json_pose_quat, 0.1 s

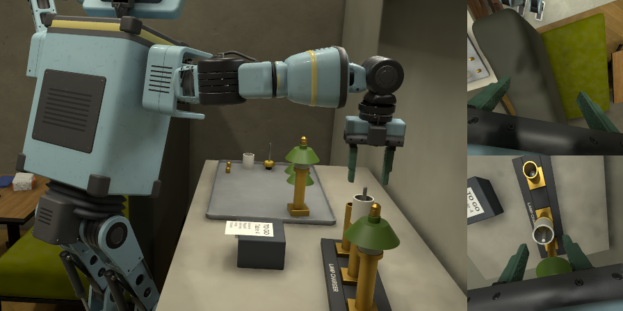R -26 -781 1080, 0 0 -100, 44 -90 0, 56. L 353 249 1213, 0 0 -100, 0 100 0, 110. Base. Camera -955 -1035 1382, 81 51 -28, 54 -84 4
{"right": {"position": [-0.026, -0.781, 1.080], "rotation": [0.000, 0.974, 0.226, 0.000], "gripper": 0.056}, "left": {"position": [0.353, 0.249, 1.213], "rotation": [0.000, 0.000, 1.000, 0.000], "gripper": 0.110}, "base": [0.000, 0.000, 0.000]}

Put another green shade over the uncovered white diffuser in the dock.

{"right": {"position": [-0.022, -0.780, 1.080], "rotation": [0.000, 0.974, 0.228, 0.000], "gripper": 0.059}, "left": {"position": [0.354, 0.249, 1.213]}}
